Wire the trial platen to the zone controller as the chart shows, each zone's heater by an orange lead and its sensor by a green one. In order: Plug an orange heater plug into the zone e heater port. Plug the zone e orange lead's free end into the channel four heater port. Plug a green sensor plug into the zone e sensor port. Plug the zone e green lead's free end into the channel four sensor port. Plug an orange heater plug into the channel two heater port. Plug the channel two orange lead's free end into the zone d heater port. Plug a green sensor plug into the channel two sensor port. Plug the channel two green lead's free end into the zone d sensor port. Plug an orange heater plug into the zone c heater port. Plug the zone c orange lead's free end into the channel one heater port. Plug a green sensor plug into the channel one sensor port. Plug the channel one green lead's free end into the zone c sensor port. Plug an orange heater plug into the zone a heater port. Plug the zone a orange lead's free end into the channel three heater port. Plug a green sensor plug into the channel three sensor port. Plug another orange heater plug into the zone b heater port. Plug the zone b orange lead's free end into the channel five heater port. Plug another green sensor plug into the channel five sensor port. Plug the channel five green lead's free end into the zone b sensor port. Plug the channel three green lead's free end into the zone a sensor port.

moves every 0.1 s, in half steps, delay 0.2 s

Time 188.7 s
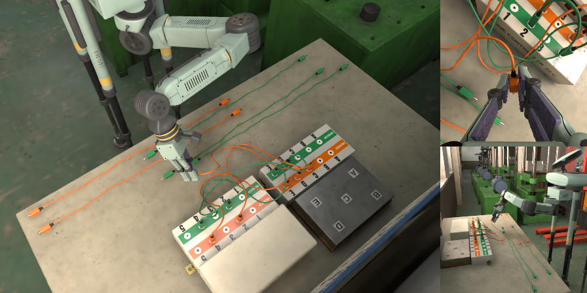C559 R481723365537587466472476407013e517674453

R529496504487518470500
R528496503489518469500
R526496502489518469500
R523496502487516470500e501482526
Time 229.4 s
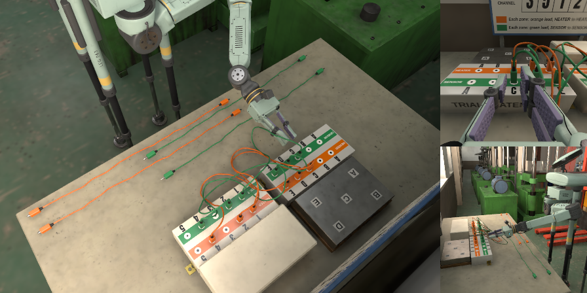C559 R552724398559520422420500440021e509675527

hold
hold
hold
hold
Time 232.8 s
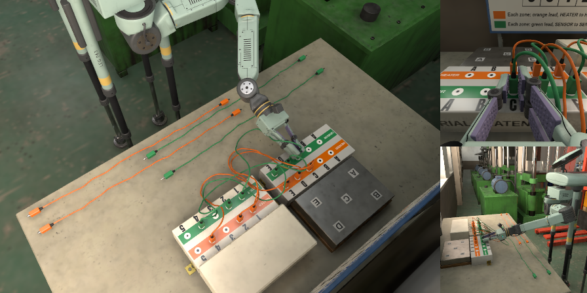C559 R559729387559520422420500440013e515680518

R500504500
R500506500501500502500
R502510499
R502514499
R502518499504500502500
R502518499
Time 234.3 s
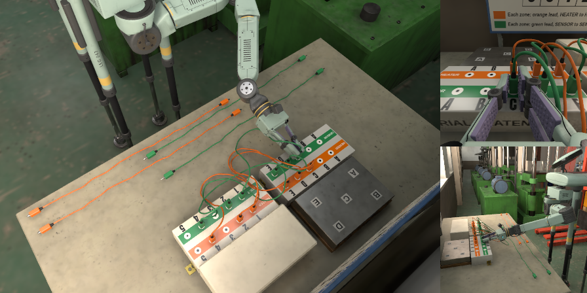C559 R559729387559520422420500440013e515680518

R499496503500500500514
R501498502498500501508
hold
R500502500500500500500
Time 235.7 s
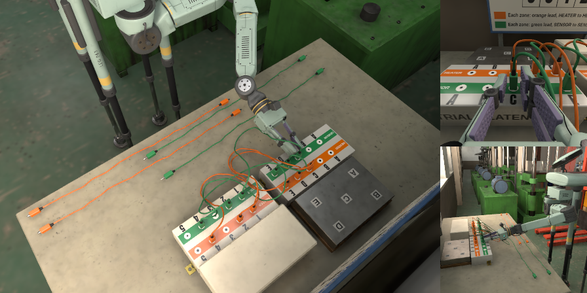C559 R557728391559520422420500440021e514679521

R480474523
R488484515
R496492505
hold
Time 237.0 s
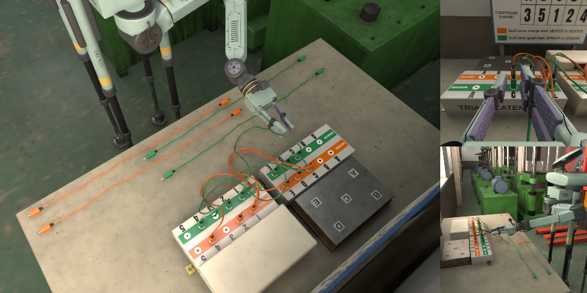C559 R549717401558512420419499441021e505679535

R476474521467516494500e448646545
R474476522472524502500e438628540
R473480521482530510500e436608531
R475488517495534513500
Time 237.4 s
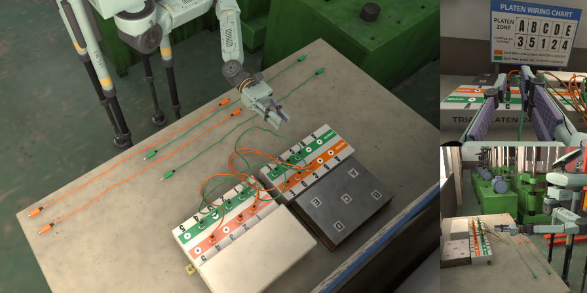C559 R545712405553488416415491448021e497706545

R478494515500536514500
R481496515506536516500
R483498514507534514500
R483500511509534513500
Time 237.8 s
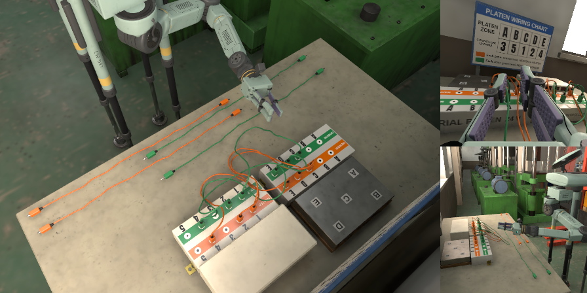C559 R540709409533486407407481470021e486724550

R482500510511534512500
R482500510511536512500
R483500511509536510500
R483500511511536509500
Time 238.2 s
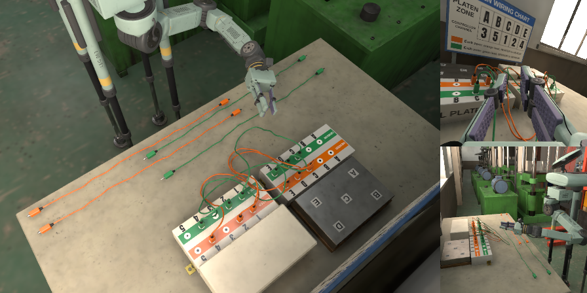C559 R536709412510494401404472492021e484730549

R482500510512536507500
R482502510512536507500
R483504511512536507500
R483504511512538504500
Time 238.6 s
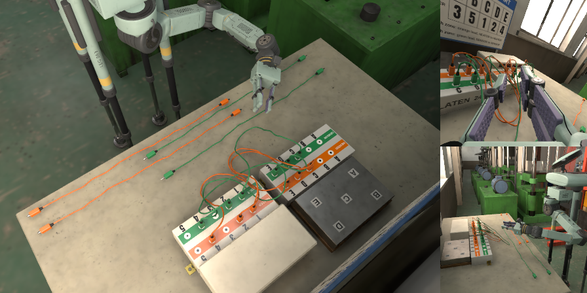C559 R532708414484502401407465514021e490728545

R483506511511536502500
R482506512512536499500
R482506512512536497500
R482506512513538494500
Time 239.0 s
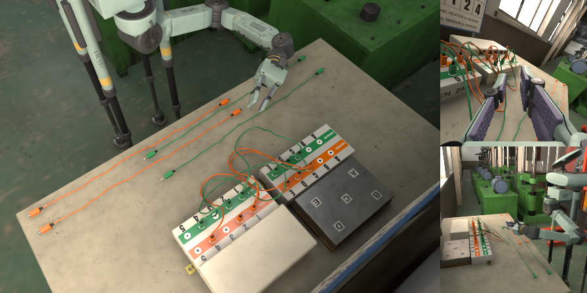C559 R529709417458509410415460535021e498724540

R485508513512536492500e539462464
R485510513512534489500
R483510514513534487500
R483510514513532484500
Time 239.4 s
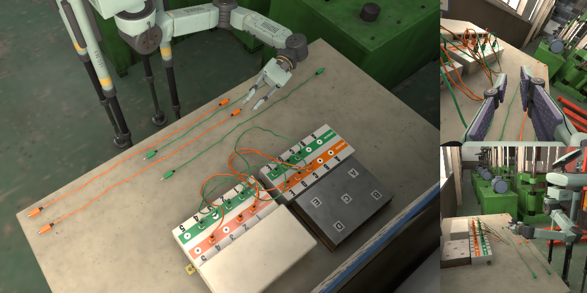C559 R525711420437519425425459553021e506717533

R486510515514530481500
R487512513514528478500
R487512513514526474500
R489512512513522472500
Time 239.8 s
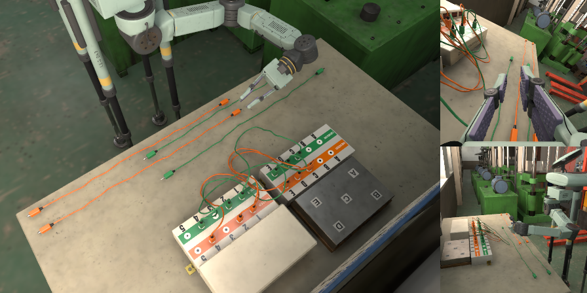C559 R522713423424533444435462565021e512710526

R489510512514522471500
R489512512516520470500e508450490
R489512512515518468500e504448495
R490512514514516467500
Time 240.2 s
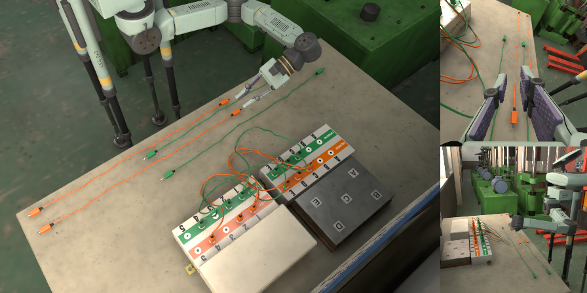C559 R519715426424553461440467573021e515701522

R493512512514514467500
R493514512514512467500
R492512510514510467500
R492510510514508467500
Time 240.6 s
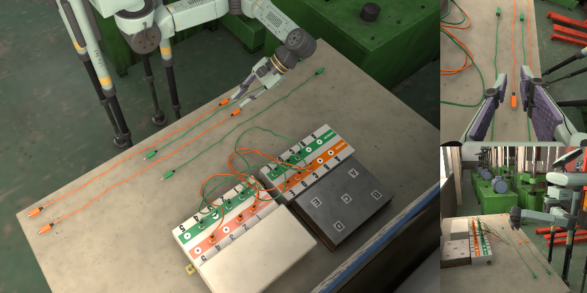C559 R517718429436573476442473577021e515691521

R495510511514508467500
R495512511513508465500
R494514509513508465500
R494514509513506465500
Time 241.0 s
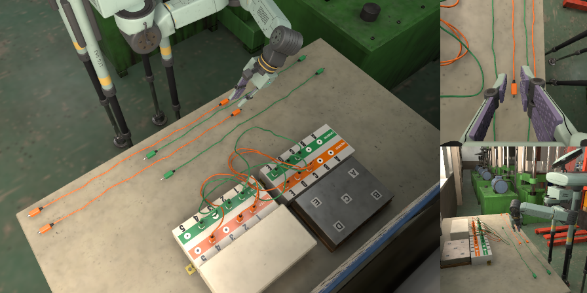C559 R516721431455588488441480579021e514683522

R497514509513504465500e487452499
R497512509513504465500
R495514511514504464500
R495516511513502465500
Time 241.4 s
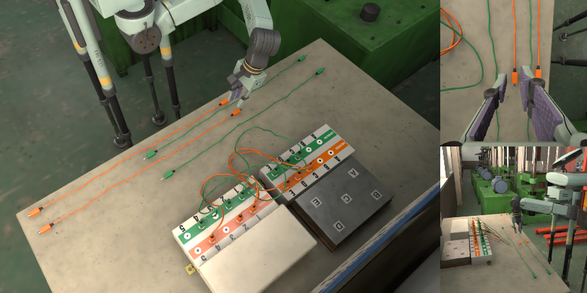C559 R515724433479598499441488580021e512674522

R495520511513500465500
R495522511510500469500e499488488
R494524509508502476500e509514492
R496524505504500485500e511520495
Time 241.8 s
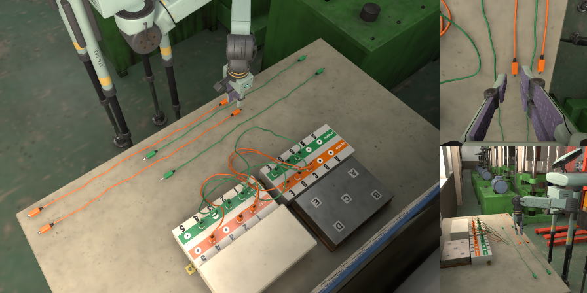C559 R514727435505599509440496580021e510665520

R498520504
R498512501500500500500
hold
hold
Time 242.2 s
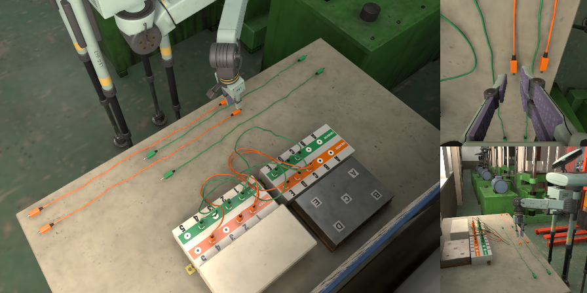C559 R513732436517598512440500580021e511667519

R500500500
R500502500
R500506500
R500514500
R499526498
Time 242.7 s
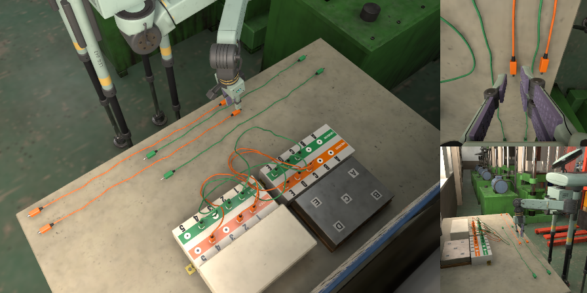C559 R513733436517598512440500580021e511668519

R499536498
R499542498
R500540500
R500530500
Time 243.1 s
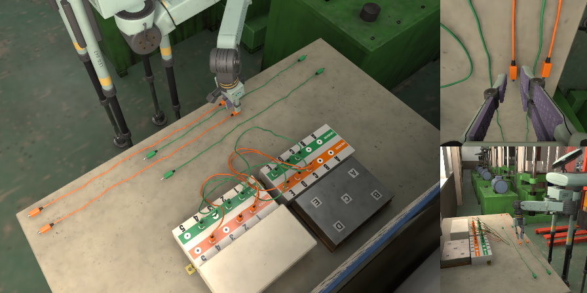C559 R513738436517598512440500580021e512670518

R500520500
R500510500
hold
hold
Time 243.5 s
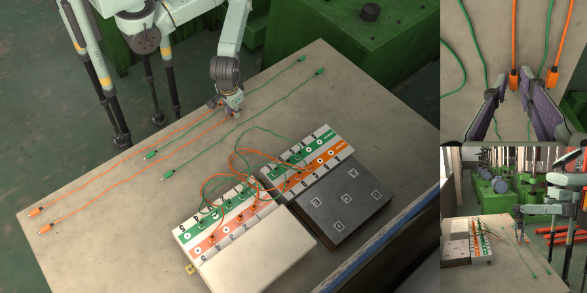C559 R513745436517598512440500580021e514673518

hold
hold
R500500500500500500479
hold
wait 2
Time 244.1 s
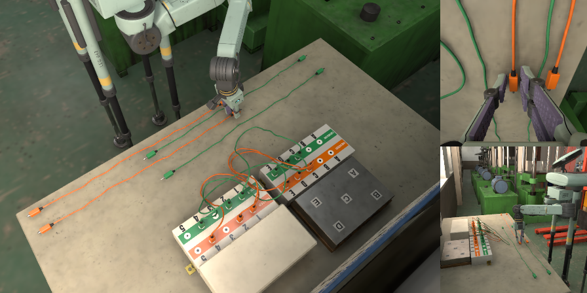C559 R513745436517598512440500580020e514673518

hold
hold
hold
hold
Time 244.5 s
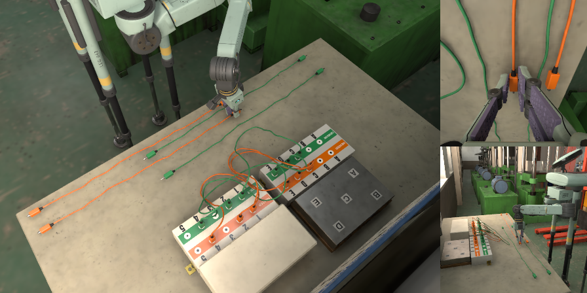C559 R513745436517598512440500580013e514673518

R502490499501500502500
R502480499499502506500
R505470497496502512500
R509466496492502520500
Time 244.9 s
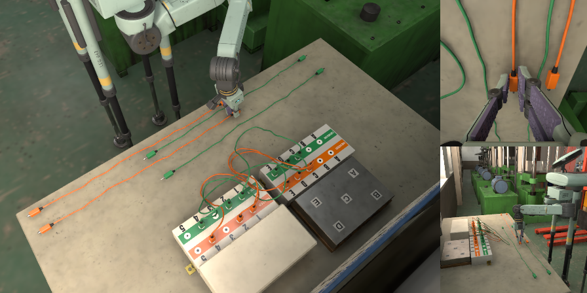C559 R513744436516598512440500580013e514673518

R511466495489504527500
R511468495486504533500
R513470494486502536500
R514472493486502536500
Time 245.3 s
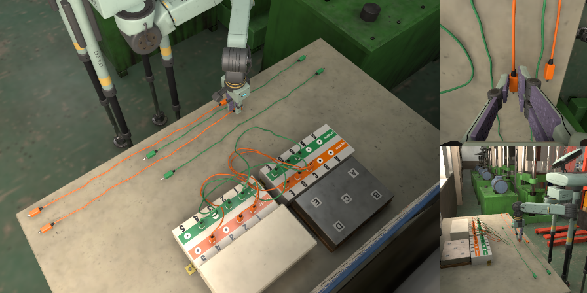C559 R515737435503600507442496582013e512675521

R516474494486500536500
R514474495486500536500
R513476494486498536500
R513478491485496534500
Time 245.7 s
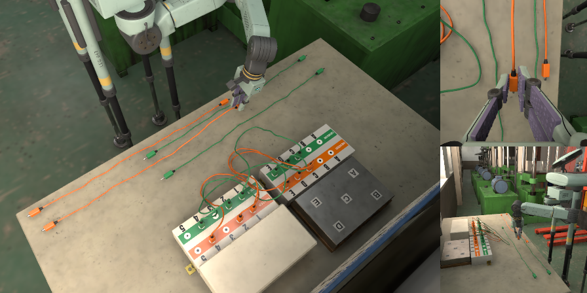C559 R517731434477597496445490583013e513683524

R516478492485494534500
R516478492486494533500
R515480490487492535500
R515480490486490536500
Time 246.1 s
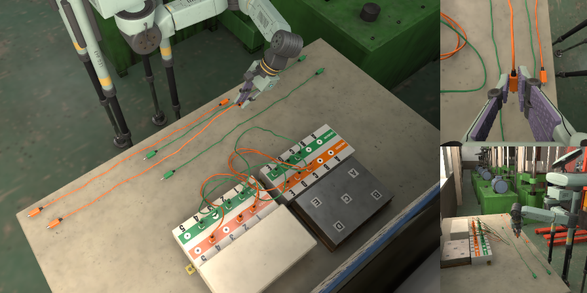C559 R520726433453587485446485583013e514690523

R518480490485488534500
R519480492486488533500
R520480491485486532500
R521480488485484532500
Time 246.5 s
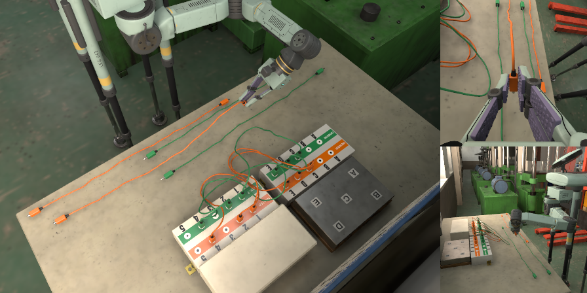C559 R524722431434570473445480581013e516698521

R521480488487482531500
R523482487487482531500
R524484489487480531500
R523484487489478529500
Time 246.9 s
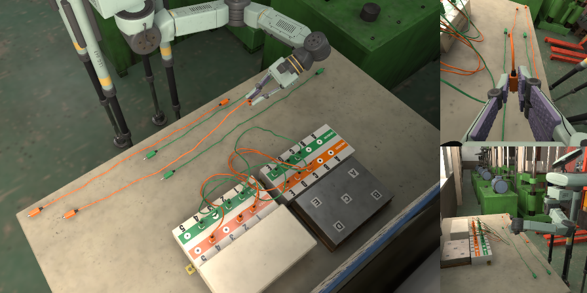C559 R528717428424550459441474577013e516705519

R524484489490476528500e489526512
R524484489489474527500e487526516
R525486488488472525500
R525488488490472524500
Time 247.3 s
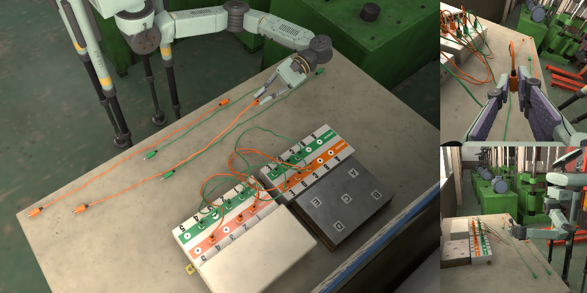C559 R533714426423529443436467570013e515712520

R528488488491470523500
R530488487491468523500
R530488487492468520500
R530490487492466517500
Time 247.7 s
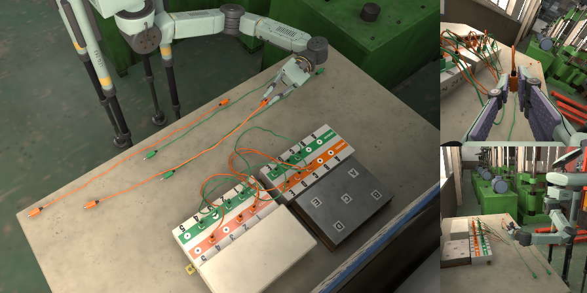C559 R539711423433511427429460558013e511719524

R530490487492464517500
R532492486494464516500e471524532
R530496484495464513500e473518528
R530496484497464509500
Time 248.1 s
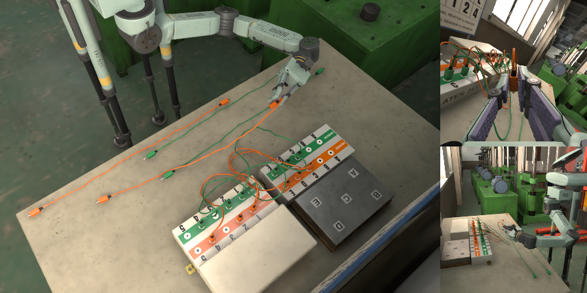C559 R546708420452499412423453543013e505725529

R532496483498462508500
R535498484499462506500
R535500484499462503500
R537502483503460501500
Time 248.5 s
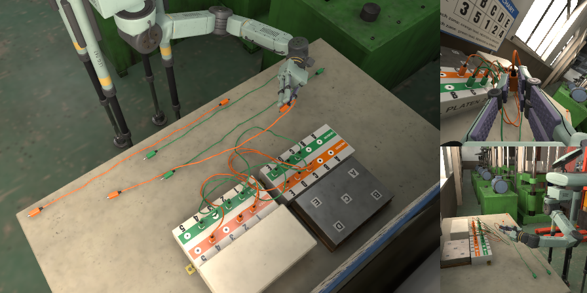C559 R552708417477493403418447523013e500728535

R537504483505460497500
R535506481507462493500
R535510481510464491500
R534512479512466489500
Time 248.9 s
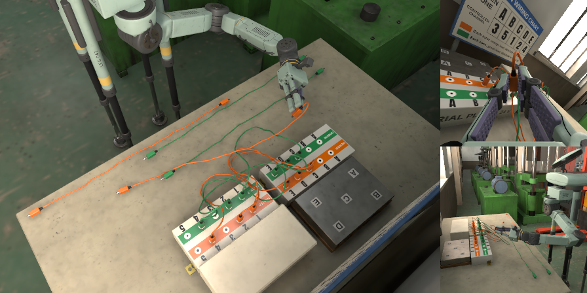C559 R560708413505494400416446499013e496728539

R534512479516468484500
R534514479519470482500
R534516479523472480500
R533518478524476479500
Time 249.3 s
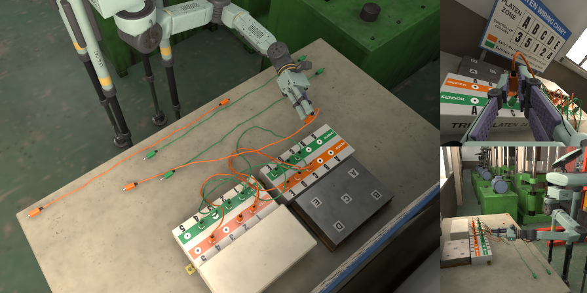C559 R568710409529501404415454474013e499716542

R530520477527478479500
R532524476527480479500
R534528475529484478500
R536532471530488480500
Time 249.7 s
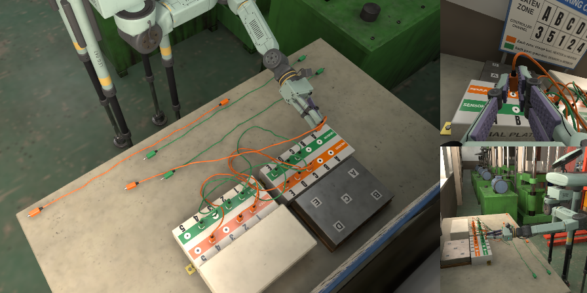C559 R575714404547510412416473452013e505690537

R534534465525490483500
R530534463518494488500
R523528470
R514518481504498499500
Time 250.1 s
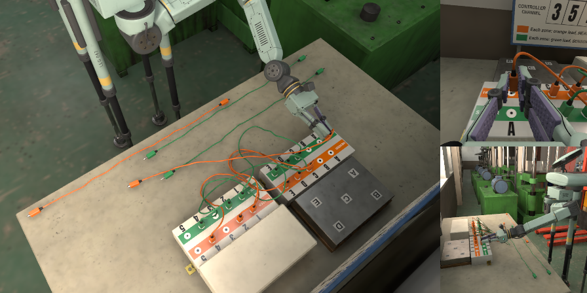C559 R582720398557519420419495441013e511670521

R505508489
R499502496
hold
hold
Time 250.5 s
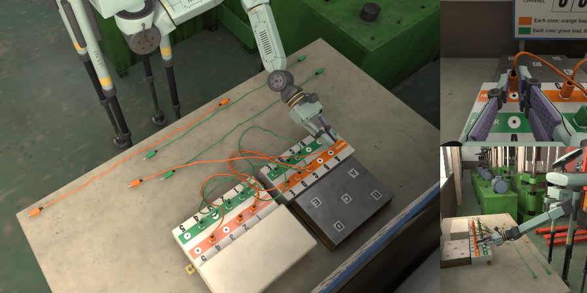C559 R585724393559521422420500440013e514669513

hold
R501502497
R501506494
R502508496
R502508499
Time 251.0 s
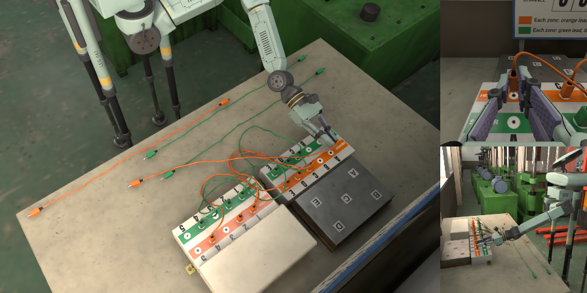C559 R585725393558521422420500440013e514669513

R500508500
R499510498
R499508498
R500506500
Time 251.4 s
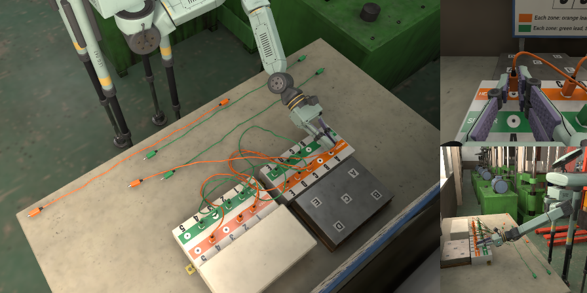C559 R585727393559521422420500440013e515671513

hold
R500504500500500500500
hold
hold
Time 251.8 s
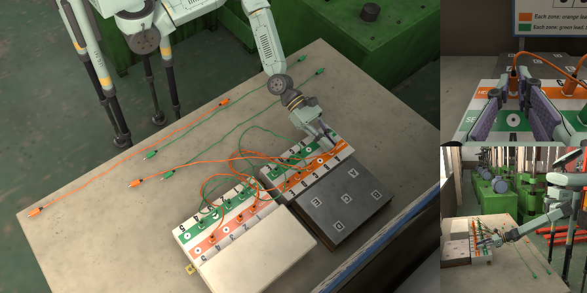C559 R586727392559521422420500440013e515672513

R500506500
R500508500501500502500
R500512500
R500516500
R501518497502500503500
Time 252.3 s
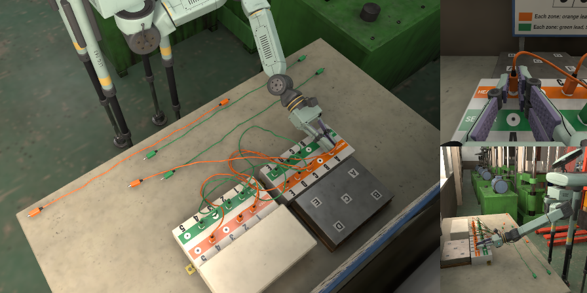C559 R586728392559520422420500440013e516673513

R501520497
R501520497505500504500
R502518499
hold
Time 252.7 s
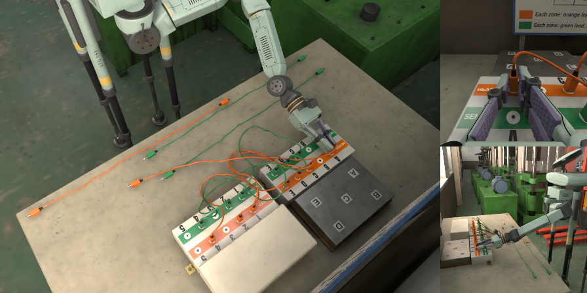C559 R586729392559521422420499440013e516674512

hold
R500514500501500502500
R500508500500500500500
R500502500
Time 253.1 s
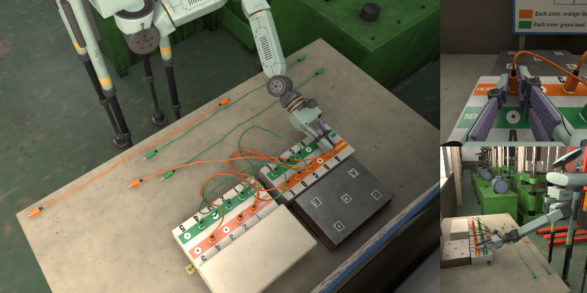C559 R586729392559521422420500440013e516674512

R500496500
hold
hold
R498498501499500498514
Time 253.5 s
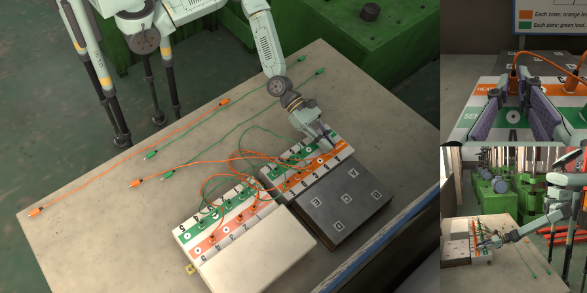C559 R586729392559521422420500440013e516674513

R498498501499500498508
hold
R500502500
hold
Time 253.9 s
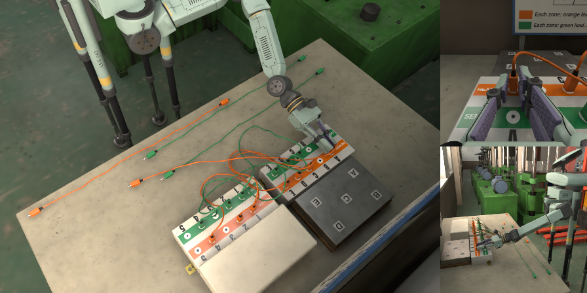C559 R585729393559520422420500440018e516674513

hold
hold
hold
R496500505
R490498514
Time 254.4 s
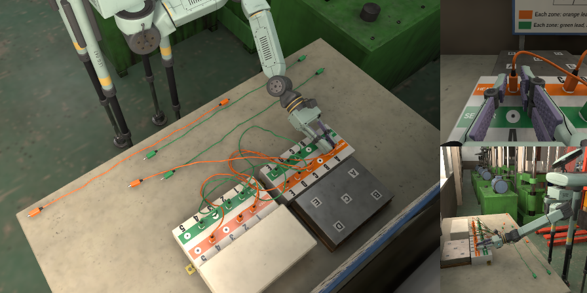C559 R585729393559520422420500440021e516674513

R480490528
R472484538
R471476539
R476470536
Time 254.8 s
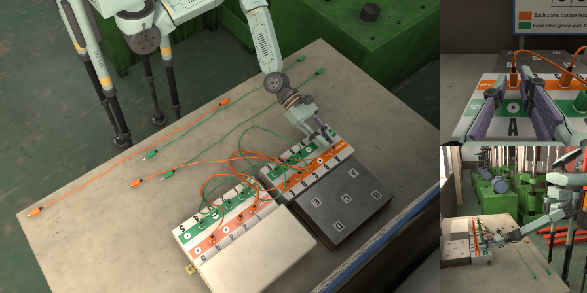C559 R582728397559520422420500440021e514672516

R483474526
R490482514
R496492505
hold
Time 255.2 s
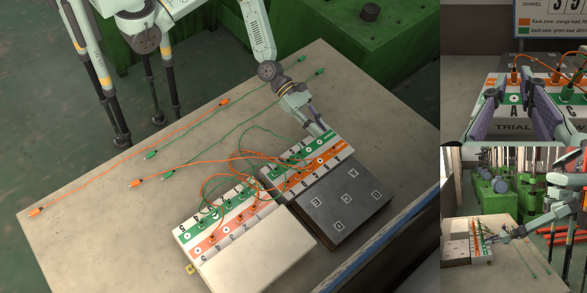C559 R578722403559520422420500440021e509667523

hold
hold
R493496504
R488490511498498501500
R477486516493492504500e487492516
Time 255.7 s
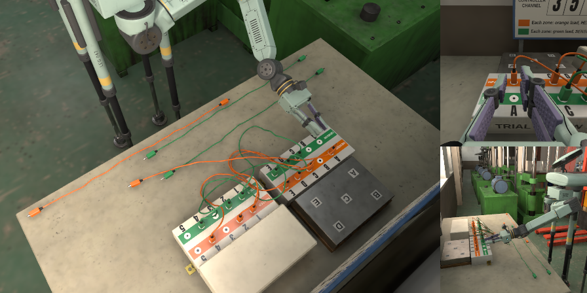C559 R577722404559520422420500440021e508666524

R465486516488484508500e488498518
R457490507482476510500e496510512
R455496501482472512500e507528507
R453502495481470515500e516538499
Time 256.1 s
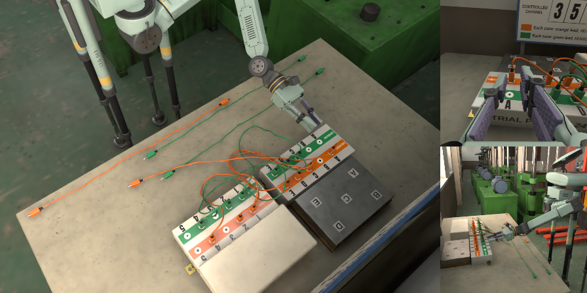C559 R571719407564518426425493434021e505664527

R451504492482470517500e522528483
R445506486483470518500e528516462
R443506483485472520500e531508450
R436506480487472523500e533506442
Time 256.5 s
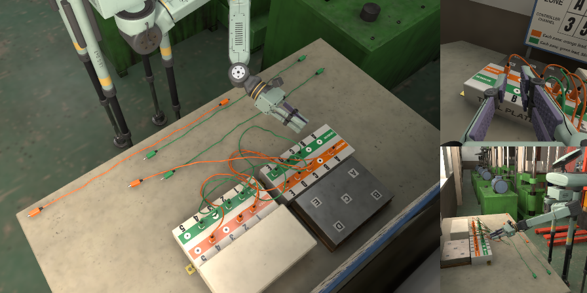C559 R561719406577517439443476421021e508670526

R431506479489472527500
R426508475496476529500
R419508473499478530500
R415508471502478532500
